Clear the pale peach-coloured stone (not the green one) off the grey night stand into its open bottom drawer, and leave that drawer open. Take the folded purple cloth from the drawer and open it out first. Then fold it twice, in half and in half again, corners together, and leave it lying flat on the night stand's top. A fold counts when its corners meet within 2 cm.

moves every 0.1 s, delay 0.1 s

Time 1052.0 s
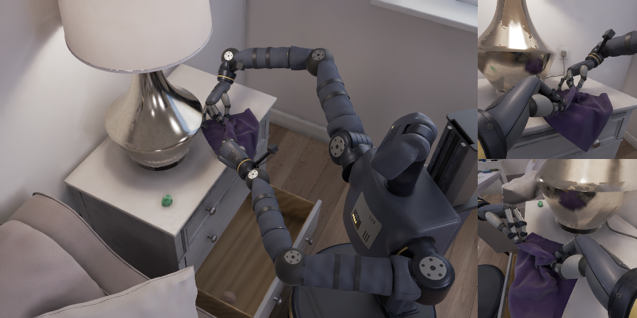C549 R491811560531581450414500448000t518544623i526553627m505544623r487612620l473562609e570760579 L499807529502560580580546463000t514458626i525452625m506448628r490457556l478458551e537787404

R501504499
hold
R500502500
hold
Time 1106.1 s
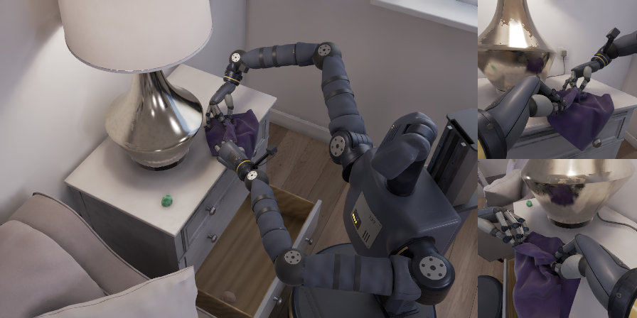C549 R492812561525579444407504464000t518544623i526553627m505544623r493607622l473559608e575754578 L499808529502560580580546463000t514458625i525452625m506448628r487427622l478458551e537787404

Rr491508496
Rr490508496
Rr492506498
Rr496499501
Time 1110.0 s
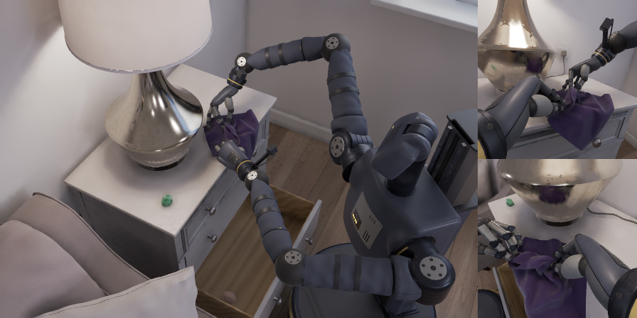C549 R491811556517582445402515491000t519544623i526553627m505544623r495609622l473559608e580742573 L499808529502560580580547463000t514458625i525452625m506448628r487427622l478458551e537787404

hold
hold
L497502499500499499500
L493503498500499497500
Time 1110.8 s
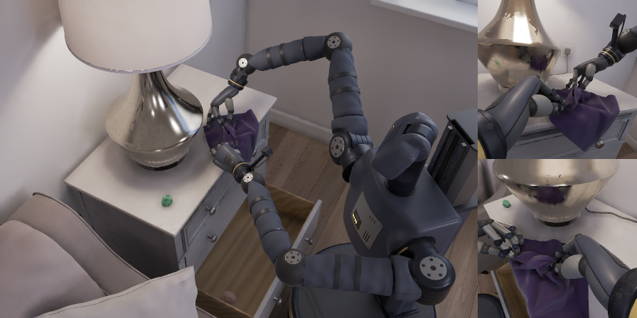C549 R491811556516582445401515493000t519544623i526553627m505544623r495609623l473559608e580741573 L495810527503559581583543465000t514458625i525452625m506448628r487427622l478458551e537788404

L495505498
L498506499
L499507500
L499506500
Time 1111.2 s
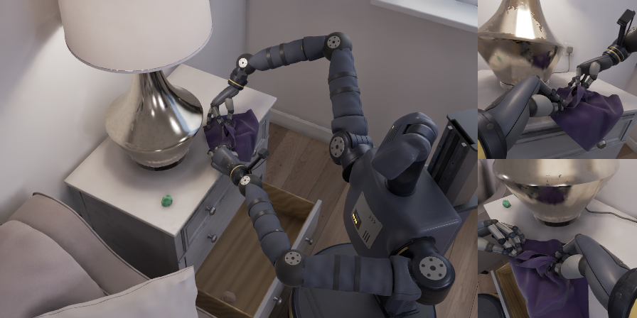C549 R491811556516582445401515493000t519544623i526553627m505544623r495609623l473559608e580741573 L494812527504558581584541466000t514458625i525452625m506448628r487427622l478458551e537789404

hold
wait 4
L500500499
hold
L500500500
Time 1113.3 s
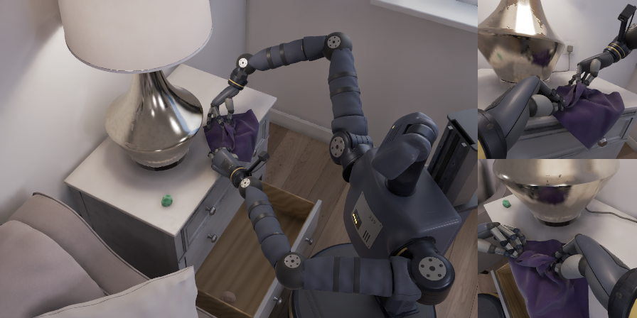C549 R491811556516582445401515493000t519544623i526553627m505544623r495609622l473559608e580741573 L494814527504558581584542466000t513458625i525452625m506448628r487426622l478458551e538792404

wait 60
R500503499 L500504500
R501503498 L501504499
R501503497 L503504498
R502503495 L504504497
R502503493 L505504496
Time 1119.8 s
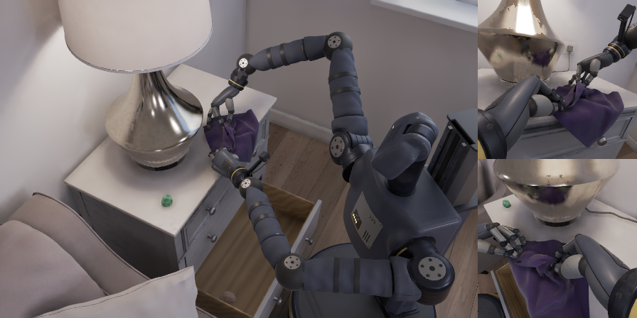C549 R492811555516582445401515494000t519544623i526553627m505544623r494610622l473559608e580740572 L495814526504558581584542466000t514458625i525452625m506448628r487426622l478458551e538792403

R503503492 L506504495
R503504492 L506504495
R503504493 L505504495
R502503494 L505504496
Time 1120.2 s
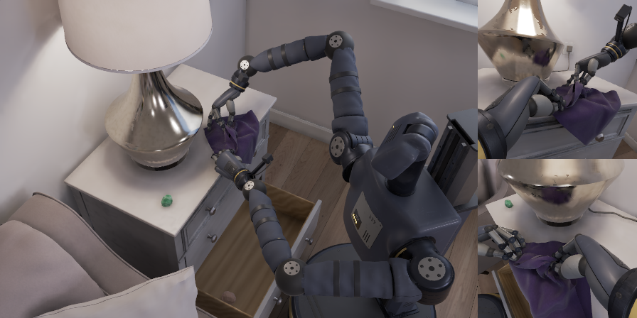C549 R493811553515582445401515494000t519544623i526553627m505544623r493611622l473559608e581739572 L497814524504558581584542466000t514458625i525452625m506448628r487426622l478458551e538794400

R502503494e498497497 L504504496
R502503495e496495496 L503504497
R502503496e496495497 L502504498r501502499
Re496497498
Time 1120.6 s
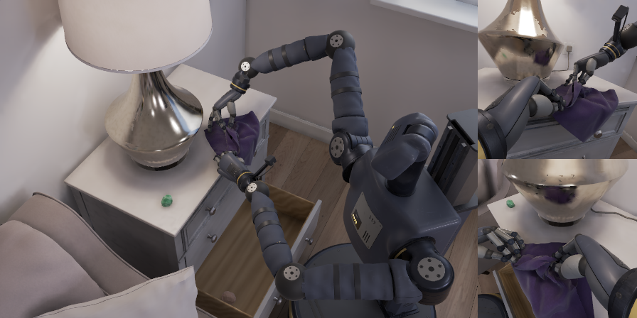C549 R493811551516582445401515494000t519544623i526553627m505544623r493612622l473559608e581737571 L499814522504558581584542466000t514458625i525452625m507448628r487426622l478458551e538795398

hold
hold
Lr499500500
hold
hold
Lr500499501
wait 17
R500501498 L500501500
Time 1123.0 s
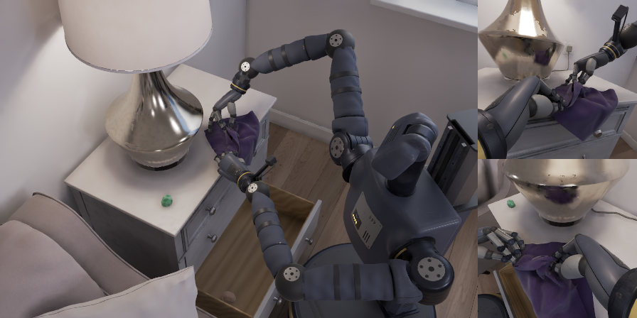C549 R493811550516582445401515494000t519544623i526553627m505544623r493612622l473559608e581736570 L499814522504558581584542466000t513458626i525453625m507448628r488426622l478458551e538795397

R500498498 L500499500
R500494499 L500495500
R500490500499499500500 L501490500
R500492501498494501500 L501489501
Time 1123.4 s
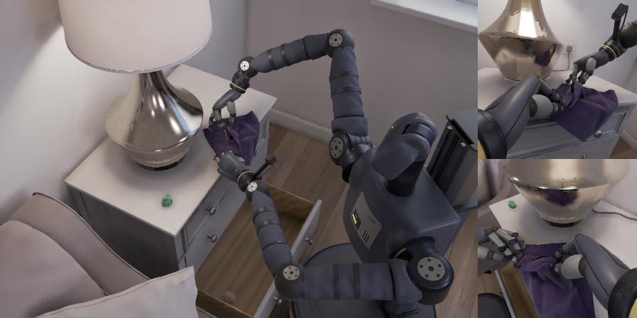C549 R493809550517581444401516493000t519544623i526553627m505544623r492608623l473559608e581736570 L499813522504559581584541466000t513458626i525453625m506448628r488426622l478458551e537794397

R500497502497489503500 L501492502499500502500
R499501505497486504500 L501494504499501503500
R500502508497485504500 L502494506499501502500
R500501510497485504500 L503495508499501502500
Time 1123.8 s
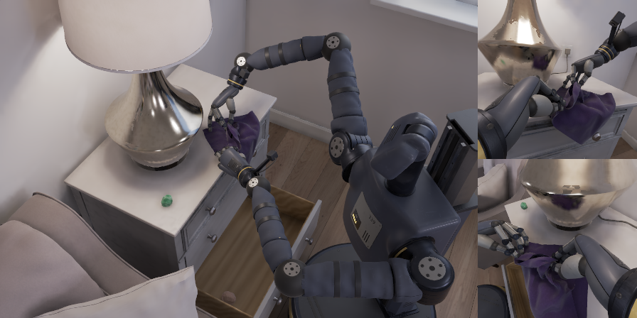C549 R493808552522580445404510476000t518544623i526553627m505544623r492608623l473559608e579741572 L500809523503559580583543465000t513458626i525453625m506448628r488426622l478458551e537790398

R500501511497486504500 L503497509499501503500
R500503511497487504500 L503498509
R500503510497489503500 L503499508499500502500
R500502508498492502500 L502499506
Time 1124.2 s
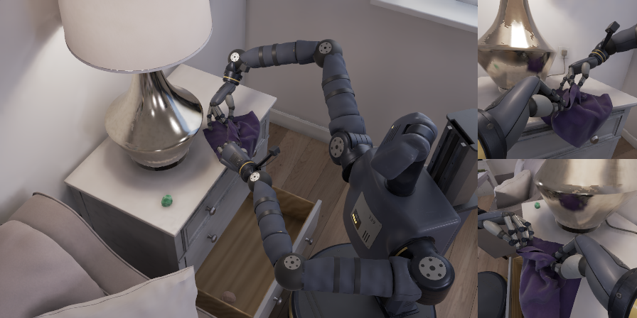C549 R494809557529579446410503456000t518544623i526553627m505544623r492608623l473559608e575750576 L501808527502561579581545463000t513458626i525453625m506448628r488426622l478458551e537789401

R500501505499496501500 L502499504
R500500502500498500500
R500500500 L501500500
hold
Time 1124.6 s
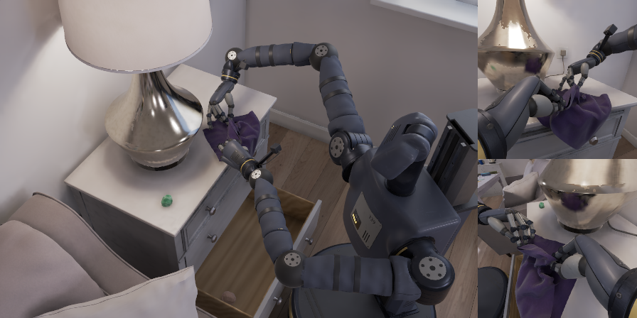C549 R494809559531579447413501451000t518544623i526553627m505544623r492608623l473559608e572754577 L501808529502561579581546463000t513458626i525453625m506448628r488426622l478458551e537789403

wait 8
Rr496502499l500501501
Rr495505497l499502501
Rl499502501
hold
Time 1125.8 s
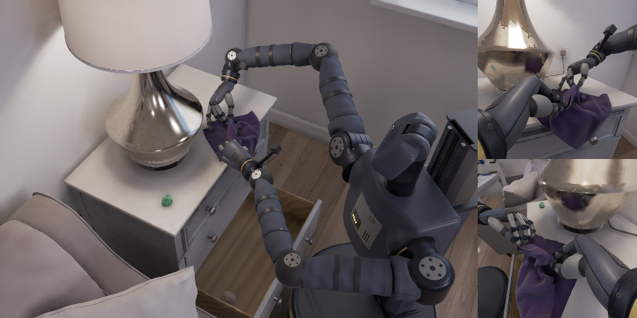C549 R494809559531579447413502451000t518544623i526553627m505544623r488610622l473560609e572754577 L501808529502561579581546463000t513458626i525453625m506448628r488426622l478458551e537789403

Rl500501500
hold
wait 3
R502499500500500501500 L501499500
R504499501501500501500 L503499501
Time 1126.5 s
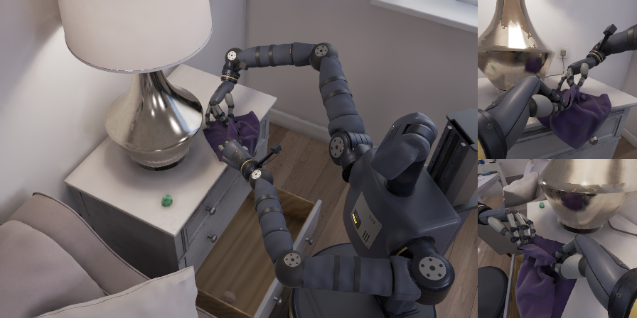C549 R494809559531579447413501451000t518544623i526553627m505544623r487613620l473562609e572754577 L501808529502561579581546463000t513458626i525453625m506448628r488426622l478458551e537789403

R507498503501500501500 L506497502
R511498505501500501500 L508496502500501501500e500498500
R514497505502500502500 L510495503e500497500
R515496505502500502500 L512495504e500499502
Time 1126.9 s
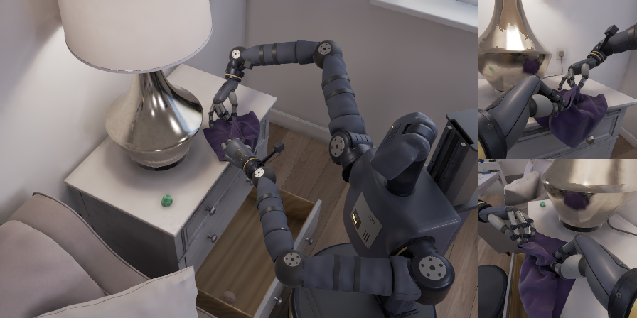C549 R498808560530580448413501451000t518544623i526553627m505544623r487613620l473562609e575752577 L504806530502561579580546462000t513458626i525453625m506448628r488426622l478458551e537789403

R514497506502500502500 L512495504501500500500e500500503
R512498505502500501500 L509496503e500499502
R509498503501500501500 L506497502e500500502
R505498502 L503498501
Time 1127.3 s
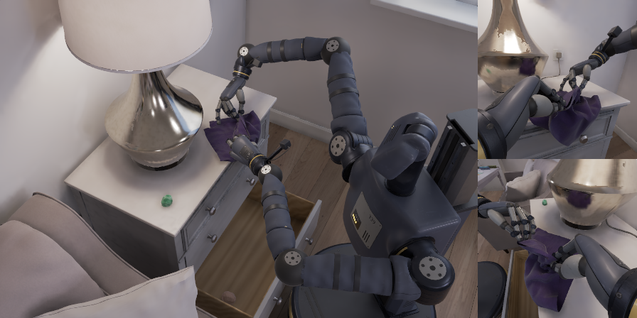C549 R503807562527583451413500451000t518544623i526553627m505544623r487613620l473562609e581747576 L509805531502561580580547463000t513458626i525453625m506448628r488426622l478458551e537788404

R502499501
L501500500
hold
R500500499501500500500
hold
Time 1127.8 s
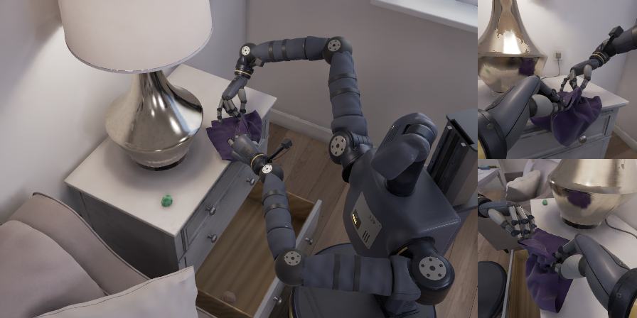C549 R504807563527583451413499451000t518544623i526553627m505544623r487613620l473562609e582747576 L509804532502561580580547463000t513458626i525453625m506448628r488426622l478458551e537788404

hold
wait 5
Rt494491500i499507501m499507500
Rt493483501
Rt492479502i499507501
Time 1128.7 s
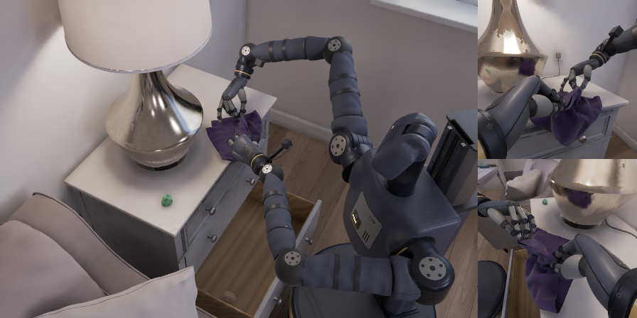C549 R504807563527583451413500451000t519543622i525556627m505545621r487613620l473562609e582747576 L509804532502561580580547463000t513458626i525453625m506448628r488426622l478458551e537788404

Rt492476502i498507501m500507500
Rt495477500i498507500m500507500
Rt497484499i497507500m500508501
Ri497507500m500510502
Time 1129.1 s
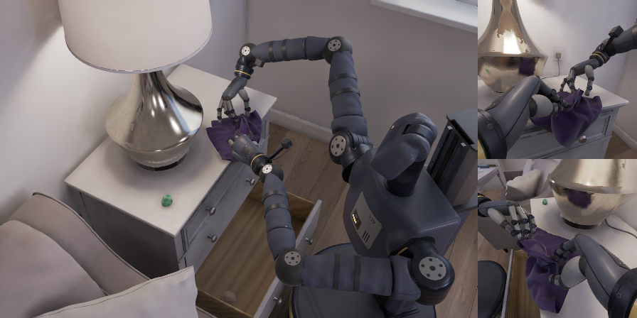C549 R504807563527583451413500451032t509513625i523565628m505555622r487613620l473562609e582747576 L509804532502561580580547463000t513458626i525453625m506448628r488426622l478458551e537788404

Ri498507499m500510502
Ri499506499m500510502
Ri500506499m500510501
Ri500507499m500510501
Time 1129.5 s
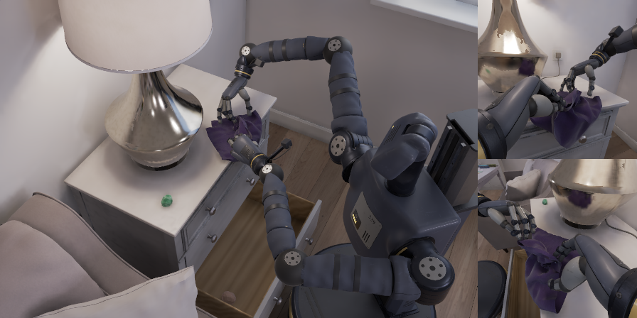C549 R504807563527583451413500451048t508508624i520573627m505568625r487613620l473562609e582747576 L509804532502561580580547463000t513458626i525453625m506448628r488426622l478458551e537788404

Ri500508499m500510501
Ri500509499m500511500
Ri501508499m500510500
Rm500508500
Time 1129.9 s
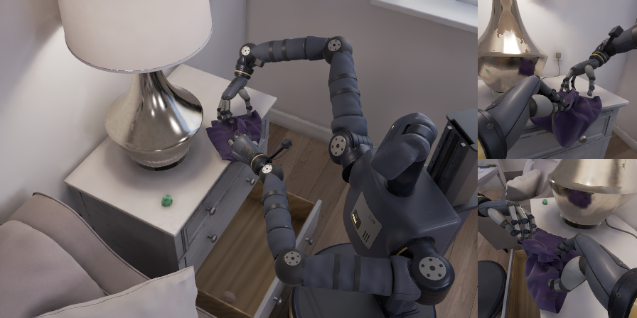C549 R504807563527583451413500451060t508508624i521583626m504581625r487613620l473562609e582747576 L509804532502561580580547463000t513458626i525453625m506448628r488426622l478458551e537788404

hold
hold
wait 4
R499495501
R499490502
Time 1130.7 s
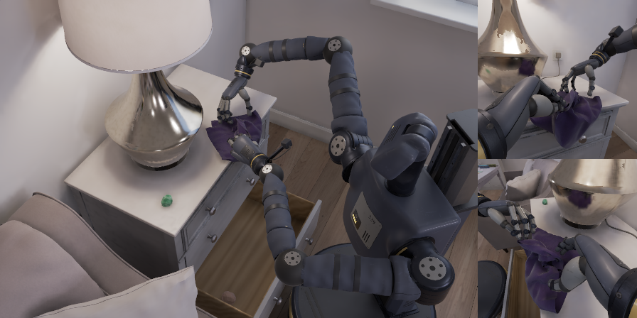C549 R504807563527583451413500451065t508508624i521587625m504587626r487613620l473562609e582747576 L509804532502561580580547463000t513458626i525453625m506448628r488426622l478458551e537788404

R499488502
R498489502
R498490502
R498489502
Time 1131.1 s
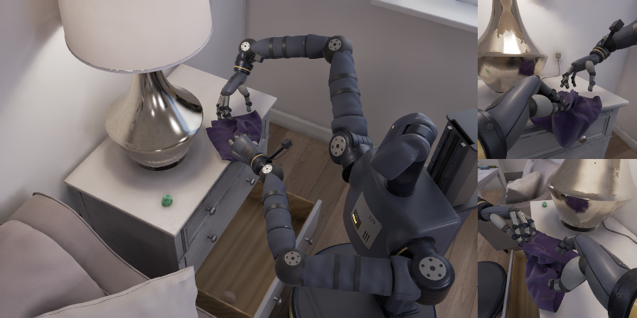C549 R503803564527583452413500451065t508508624i521587625m504587626r487613620l473562609e582746575 L509804532502561580580547463000t513458626i525453625m506448628r488426622l478458551e537788404

R498489502
R498490502
R499494501
hold
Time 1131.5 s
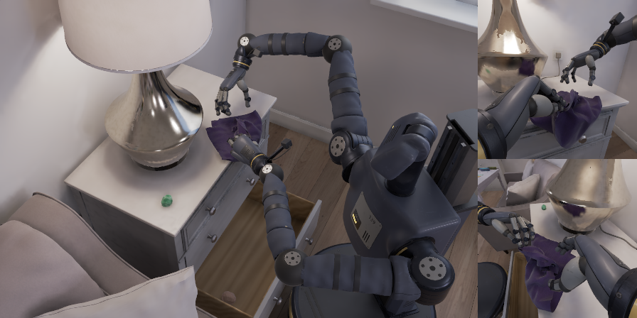C549 R502798565527583452413500451065t508508624i521587625m504587626r487613620l473562609e581745575 L509804532502561580580547463000t513458626i525453625m506448628r488426622l478458551e537788404

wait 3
Rr500498500l500499500
Rt502495501i500504501m500504500r500473501l505486491
Rt505486501i501509501m501513500r502434480l508476470
Rt507484500i502516499m502517500r503434452l505481455
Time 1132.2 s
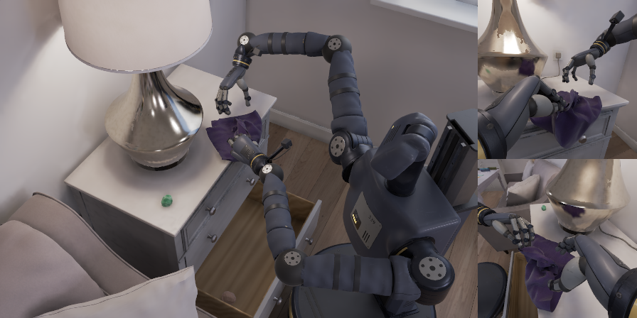C549 R502798565527583451413500451071t509504624i521590626m504590626r487594622l476552603e581745575 L509804532502561580580547463000t513458626i525453625m506448628r488426622l478458551e537788404

Rt505488499i502511499m502514499r503462447l501494464
Rt503493498r501492471l499500484
Ri500502500r501499492l500500496
Ri500503499m500501500r500500498l500500498
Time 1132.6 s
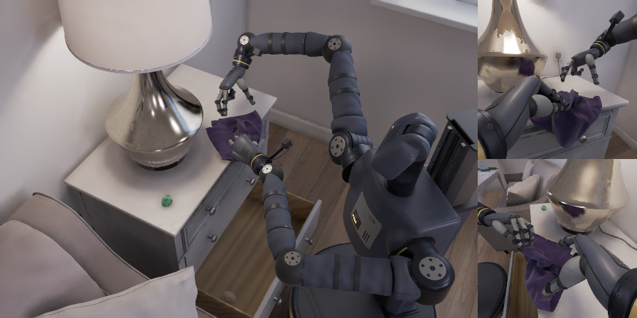C549 R502798565527583451413500451096t515489623i524603625m506606625r490540570l479538562e581745575 L509804532502561580580547463000t513458626i525453625m506448628r488426622l478458551e537788404

Rt500499500
Rr500500498
Rr500500498
hold
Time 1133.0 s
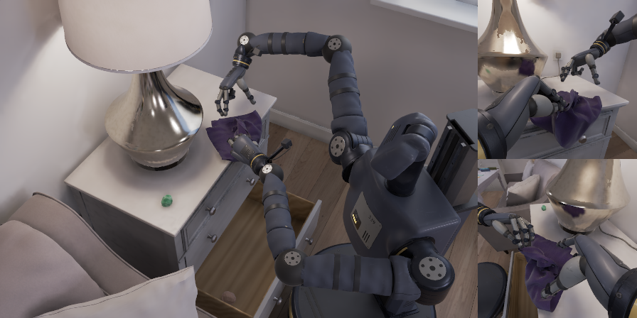C549 R502798565527583451413500451096t515488623i523602625m507607625r490539568l479539560e581745575 L509804532502561580580547463000t513458626i525453625m506448628r488426622l478458551e537788404

Rt500504501i500498500m500495500r500501499
R497500501502498502500t500512501i500490500m500487500
R494501502504496503500m500487500
R492503502504495503500t500513500m500488500 L500500500
R492503502505494504500t500512500i501493499m500488500
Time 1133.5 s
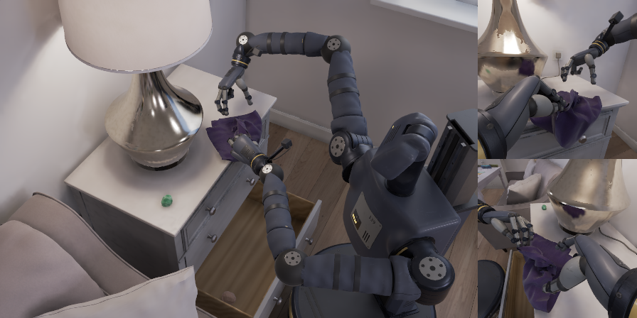C549 R501798566526585455414499449081t515498624i523592626m506595625r490540566l479539560e580745575 L509804532502561580580547463000t513458626i525453625m506448628r488426622l478458551e537788404

R492502503505494504500t500513500i501490500m500488500
R492502502505494504500t500513500i500489500m500488500
R492503502505495504500t500501500i500498500m500499500
R492503502505495504500t500508499i500496499m500496499r500500499l500501499
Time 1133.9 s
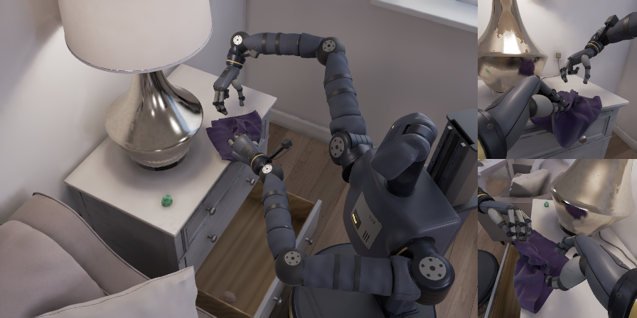C549 R497799567525590464419499441054t515513624i524582626m506581625r490540566l479539560e576747575 L509804532502561580580547463000t513458626i525453625m506448628r488426622l478458551e537788404

R492502502505494504500t500501500i500497500m500497500r499500500
R492502502505494504500t500504500i500495500
R492502502505495504500t500505500e494507502
R492503502505495504500t501518497i499492499m500493498r500501498l500500498
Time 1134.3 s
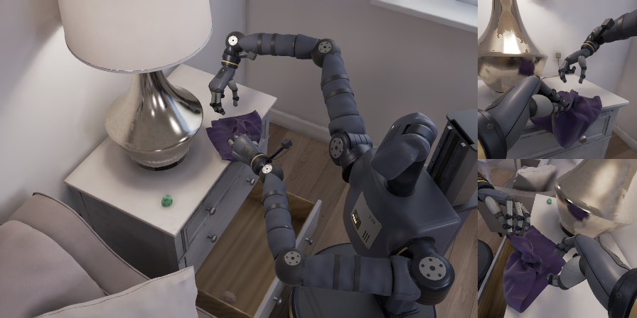C549 R493801568522594473425499434046t515517624i524578625m506577625r490540566l479540559e573749575 L509804532502561580580547463000t513458626i525453625m506448628r488426622l478458551e537788404

R493503502505494504500t500503500i500497500m500497500r501500500l500499500
R494503501505494504500t499495501i500501500m500501501
R494503498504494504500i500503500r500500501
R495504497504494505500
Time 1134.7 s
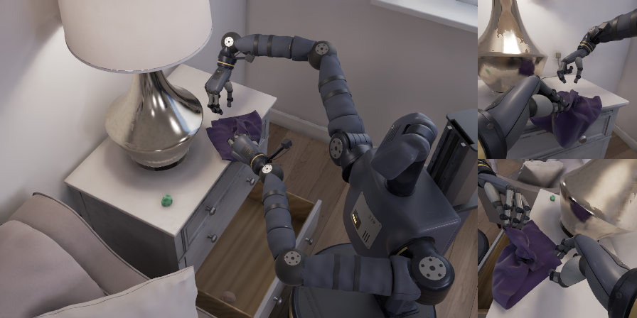C549 R490802570519596482431500428035t515524624i523574625m506574625r490540566l478539559e570751576 L509804532502561580580547463000t513458626i525453625m506448628r488426622l478458551e537788404

R496505496504494505500t500498500
R497504495503494505500
R497504495503494505500
R497504496504494505500
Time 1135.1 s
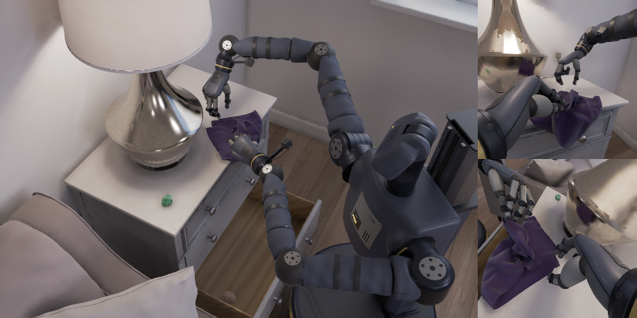C549 R488805568513598489438499422042t515519624i523576625m506576626r490540566l478539559e570752576 L509804532502561580580547463000t513458626i525453625m506448628r488426622l478458551e537788404

R497504496504494504500
R496505496503494504500
R496505495503494505500
R497505495503494505500
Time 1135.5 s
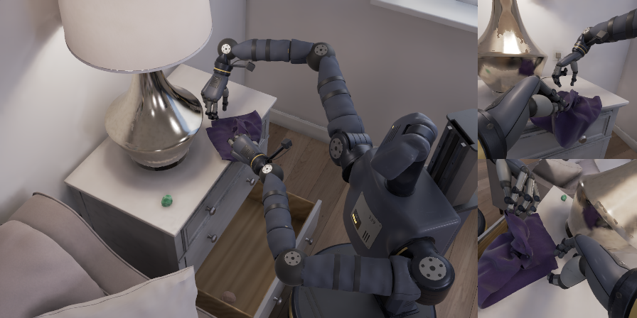C549 R486807567507600495446500416042t515519624i523576625m506576626r490540566l478539559e569753576 L509804532502561580580547463000t513458626i525453625m506448628r488426622l478458551e537788404

R496507492503495504500
R494510487503496503500
R494510485
R495508486500499501500
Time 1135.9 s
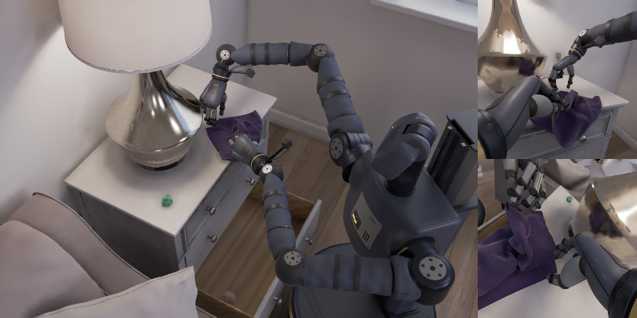C549 R484810563501600500452501412042t515519624i523576625m506576626r490540566l478539559e569754577 L509804532502561580580547463000t513458626i525453625m506448628r488426622l478458551e537788404

R497505492
hold
hold
hold
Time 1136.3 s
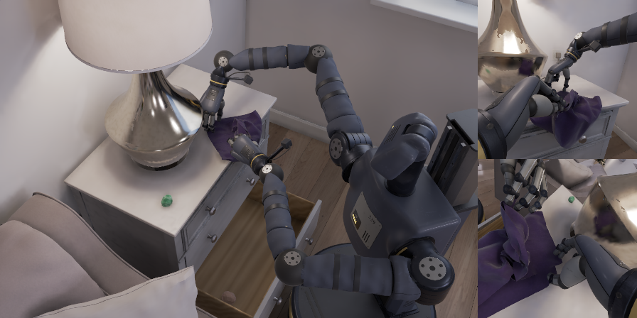C549 R482813560500600500453500412042t515519624i523576625m506576626r490540566l478539559e568755577 L509804532502561580580547463000t513458626i525453625m506448628r488426622l478458551e537788404

hold
R501502499499500501500
R501504499498500501500
R501504499
R501503500
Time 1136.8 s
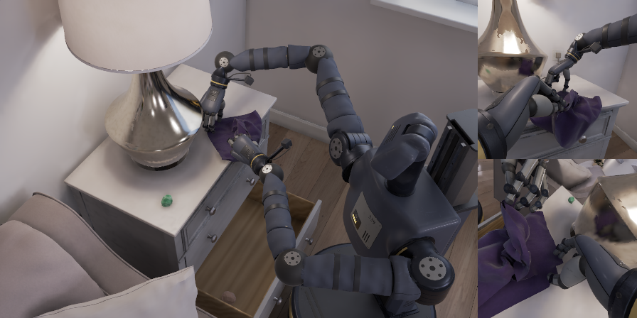C549 R482814559499600499453498412042t515519624i523576625m506576626r490540566l478539559e568756577 L509804532502561580580547463000t513458626i525453625m506448628r488426622l478458551e537788404

hold
hold
R500500499
hold
hold
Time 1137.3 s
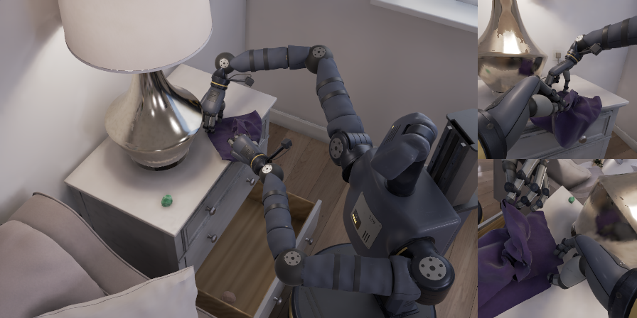C549 R482814559499600498453498412042t515519624i523576625m506576626r490540566l478539559e568756577 L509804532502561580580547463000t513458626i525453625m506448628r488426622l478458551e537788404

hold
R500501500
R500503500
R500504500
R500505500
hold
R500506500
Rt501499500
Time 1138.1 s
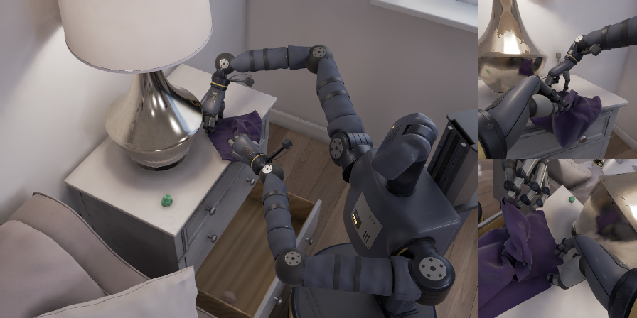C549 R482815559499600499453499412042t514518624i523576625m506575625r490540566l478539559e568756577 L510804531502561580580547463000t513458626i525453625m506448628r488426622l478458551e537788404

hold
R500506500499500500500
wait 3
Rt501508501i500493501m500491500
Rt501505500i500498500m500497499
Rt502519496i500492498m500491497r500500498l501501498
R500507500t503533490i499485496m499486495r500500497
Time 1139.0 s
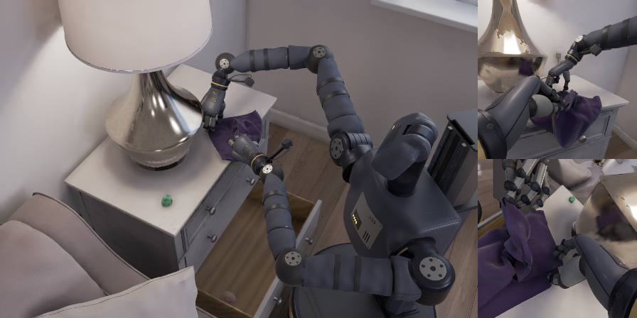C549 R483815559499600499453499412037t514519625i523572626m506570625r490540566l478539559e568756577 L510804532502561580580547463000t513458626i525453625m506448628r488426622l478458551e537788404

Rt504534488i499484496m499485495r500500497l501501497
Rt502521492i499488498m499489497r500500497
Rt501509497i499493499m500493499r500500497l500500498
R500504501t500505499i499494499m500496500r500500497l500500498
